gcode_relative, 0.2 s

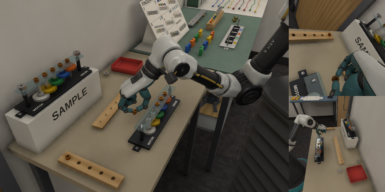R 464 -285 102, 0 0 -100, 100 -6 0, 4, tips 17 33 107, 18 58 108, 6 45 63, -10 43 56, -22 42 51. Base. Camera 605 302 608, -23 -77 -59, -96 28 0

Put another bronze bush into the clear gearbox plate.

G91 G1 X-32.3 Y-12.5 Z1.0 A-0.1 B-0.3 C-1.0 S0.0
